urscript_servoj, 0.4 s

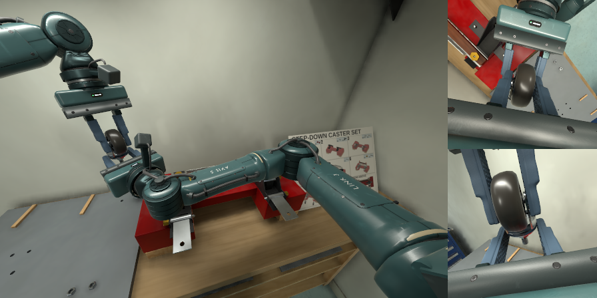R joints 84 11 -92 111 -7 -65 91, 495 149 307, 82 57 0, 57 -82 -1, 44. L joints 116 28 -93 72 123 -108 -94, 478 136 351, -20 -13 -97, -58 81 1, 32. Torso joints 429. Base. Head -15 31. Camera 116 -24 521, 83 -23 -52, -27 -96 0
servoj([1.4740, 0.1954, -1.6042, 1.9374, -0.1137, -1.1324, 1.5969]) # right
rq_move(153) # right
servoj([2.0199, 0.4861, -1.6217, 1.2550, 2.1489, -1.8811, -1.6449]) # left
rq_move(182) # left
set_torso([0.429])
set_base([0.000, 0.000, 0.0000])
set_head([-0.2694, 0.5414])

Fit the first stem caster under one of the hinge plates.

servoj([1.4731, 0.1981, -1.6011, 1.9397, -0.1199, -1.1314, 1.5973]) # right
rq_move(176) # right
servoj([2.0174, 0.4876, -1.6227, 1.2577, 2.1498, -1.8800, -1.6431]) # left
rq_move(254) # left
set_base([0.000, 0.000, -0.0001])
